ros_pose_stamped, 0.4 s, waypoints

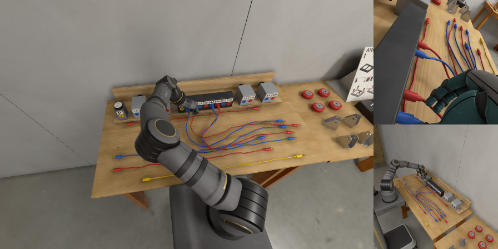R 528 53 925, 23 0 -97, -39 -92 -9, 23, tips 13 21 105, 20 57 106, 5 58 105. Base. Head -9 55. Camera 11 149 1553, 57 -9 -82, -15 -99 0
pose: {position: {x: 0.5276, y: 0.0534, z: 0.9252}, orientation: {x: -0.973, y: 0.201, z: -0.115, w: 0.024}}
gripper: {position: 0.0232}
thumb: {thumb_x: 0.0127, thumb_y: 0.0214, thumb_z: 0.1046}
index: {index_x: 0.0200, index_y: 0.0568, index_z: 0.1057}
middle: {middle_x: 0.0054, middle_y: 0.0576, middle_z: 0.1051}
base: {forward: 0.0000, left: 0.0000, turn_left: 0.000}
head: {pan: -0.151, tilt: 0.958}

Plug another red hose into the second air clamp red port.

pose: {position: {x: 0.5267, y: 0.1432, z: 0.9539}, orientation: {x: -0.975, y: 0.153, z: -0.144, w: 0.070}}
gripper: {position: 0.0224}
thumb: {thumb_x: 0.0132, thumb_y: 0.0210, thumb_z: 0.1046}
index: {index_x: 0.0209, index_y: 0.0564, index_z: 0.1059}
middle: {middle_x: 0.0054, middle_y: 0.0571, middle_z: 0.1050}
head: {pan: -0.150, tilt: 0.958}
